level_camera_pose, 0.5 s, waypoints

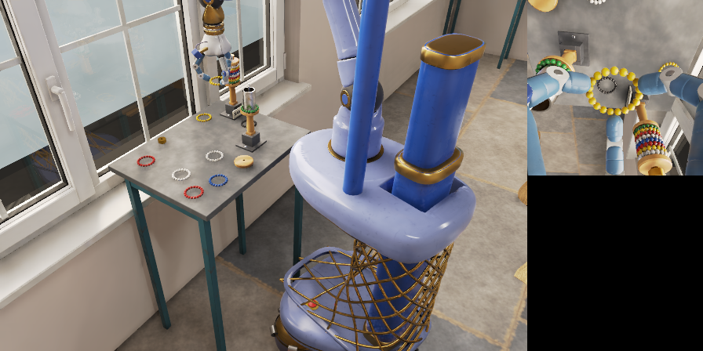R -153 590 1287, 0 100 0, -49 0 87, 49, tips 0 -34 136, 28 16 135, -28 16 135. Base. Camera 1609, -1 60 80, 100 2 0
R462648572500600500451500587049t500500500i500500500m500500500 B500500500

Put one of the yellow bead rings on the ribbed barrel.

R475642568500600500452500587034t500503499i497498499m503497499
